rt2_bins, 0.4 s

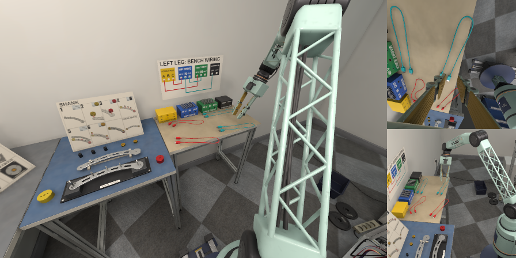R 691 -464 131, 6 44 -90, -100 -1 -7, 39. Base. Camera 59 173 614, 73 -34 -59, -42 -91 0

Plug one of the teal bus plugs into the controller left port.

0 158 150 91 160 144 97 211 128 128 128
